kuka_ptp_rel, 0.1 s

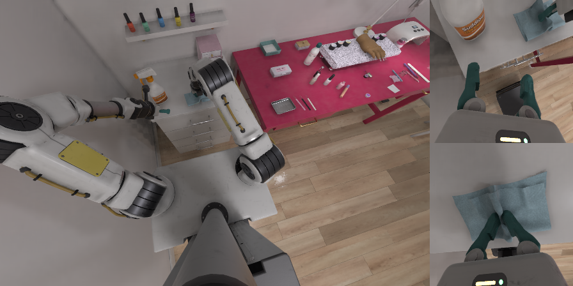R joints -20 58 -12 77 15 34 -2, 586 -71 28, 21 2 -98, 9 -100 0, 3. L joints 50 33 49 129 20 2 -67, 471 140 118, 48 -33 -81, -57 -82 0, 72. Torso joints 608. Camera -2 -14 724, 35 -10 -93, -26 -96 0

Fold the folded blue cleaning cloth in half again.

R: PTP_REL {A1 -0.09, A2 -0.67, A3 -0.12, A4 0.10, A5 -0.14, A6 0.58, A7 0.11}
R: GRIP(0.0)
